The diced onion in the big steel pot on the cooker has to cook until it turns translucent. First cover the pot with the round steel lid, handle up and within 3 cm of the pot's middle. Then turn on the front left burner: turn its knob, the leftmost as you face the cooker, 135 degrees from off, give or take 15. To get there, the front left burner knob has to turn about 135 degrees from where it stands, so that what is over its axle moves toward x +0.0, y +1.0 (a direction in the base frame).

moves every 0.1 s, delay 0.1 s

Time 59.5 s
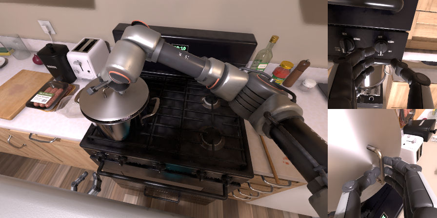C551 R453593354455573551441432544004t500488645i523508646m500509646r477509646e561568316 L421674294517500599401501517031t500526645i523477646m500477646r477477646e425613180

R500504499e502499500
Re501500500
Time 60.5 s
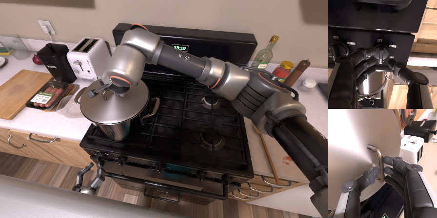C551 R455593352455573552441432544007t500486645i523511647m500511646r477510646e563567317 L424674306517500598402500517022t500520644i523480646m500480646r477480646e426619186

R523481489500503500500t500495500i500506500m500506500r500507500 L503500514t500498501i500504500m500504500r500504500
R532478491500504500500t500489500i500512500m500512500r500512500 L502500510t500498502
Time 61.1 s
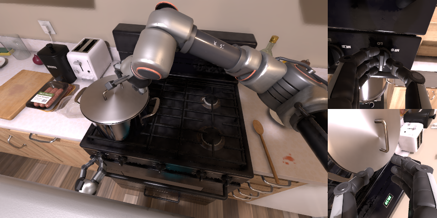C551 R479581350461572557448432551041t500470645i523528646m500529647r477528646e582562317 L424675311518500598402500518012t500515645i523486646m500486647r477486646e426622189

R548495512500508499500 Lt500495500i500504500m500499500r500505500
R545497513500508500500 Li500499500m500499500r500499500
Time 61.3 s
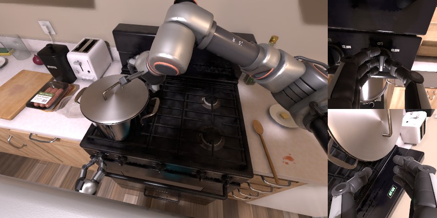C551 R490579352465572559451432554044t500469645i523530646m500530647r477530646e590561316 L424675311518500598402500518009t500513645i523487647m500487647r477487647e426622189

R539499513499508500500e527501492 Lt500499500i500501500m500502500r500501500
R534500512499507499500e523504492 Lt500491496i500506498m500507498r500506498
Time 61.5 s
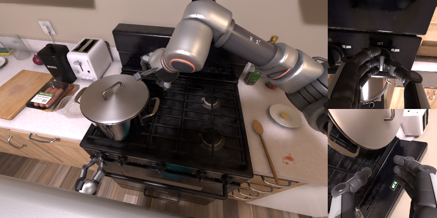C551 R498579355468572561454432557045t500468645i523530646m500531647r477531646e596560314 L424674311518500598402500518009t500512645i523487647m500486647r477486647e426622189

R527500511500505499500 L500500501499500496500t500483491i500511496m500512496r500512496
R521501509500504500500 L500500501498500491500t500478487i500514494m500514494r500514494
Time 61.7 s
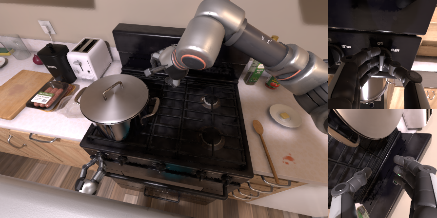C551 R505579358471573562456432559045t500468645i523530646m500531647r477531646e601562312 L424675311518500598402502518006t500511644i523489646m500487647r477488647e425622189

R511501505 L499500500497500484500t500479488i500512495
R503500501 L499500500495500475500t500479488i500512495m500513495r500514494
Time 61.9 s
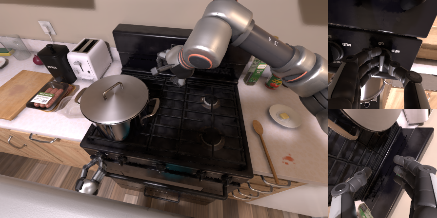C551 R508580359472573563458432560045t500468645i523530646m500531647r477531646e603562311 L424675311518500598402513518005t500510644i523489646m500488646r477488646e424621189

L499500500493500465500e481496499
L499500500492499458500
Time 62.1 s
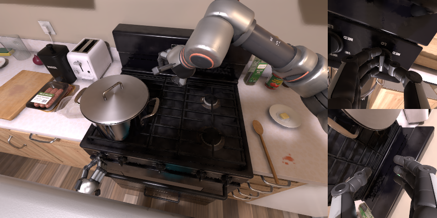C551 R508579359472573563458432560045t500468645i523530646m500531647r477531646e603562311 L424675311518500598409539516005t500510644i523489646m500488646r477488646e420620189

L499500500491499452500t500479489
L499499500491500449500e471493505
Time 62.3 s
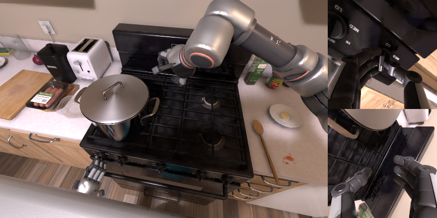C551 R508579359472573563458432560045t500468645i523530646m500531647r477531646e603562311 L425675311517500599428569512005t500510644i523489646m500488646r477488646e416619189

L499499500490500448500
L499499500490500448500
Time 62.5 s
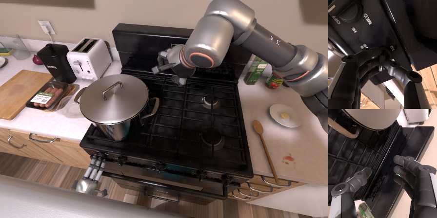C551 R508579359472573563458432560045t500468645i523530646m500531647r477531646e603562311 L425675311517500598460592507005t500510644i523489646m500488646r477488646e409618190

L498499500491500448500
L498499501491500448500
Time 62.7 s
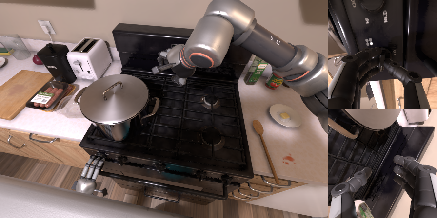C551 R508579359472573563458432560045t500468645i523530646m500531647r477531646e603562311 L425675311517500598498600500005t500511644i523490646m500488646r477489646e403616192

L498499501491500452500e471493513
L498500501492500457500
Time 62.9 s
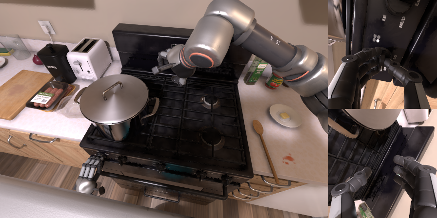C551 R508579359472573563458432560045t500468645i523530646m500531647r477531646e603562311 L425674311517500598535594494005t500511644i523490646m500488646r477489646e397615195

L498500501493500464500
L498500501495500473500
